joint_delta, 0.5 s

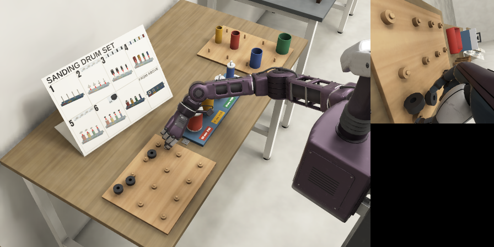R joints 64 18 -77 66 101 -50 -97, 566 57 43, 44 23 -87, -46 89 0, 28, tips 13 11 104, 13 67 106, 5 37 62, -8 34 55, -18 34 49. Torso joints 731. Base. Camera -70 662 1107, 45 -49 -74, -74 -67 0

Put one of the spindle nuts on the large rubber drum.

R476484507462502506461501t500500500i500500500m500500500r500500500l500500499 B500500500
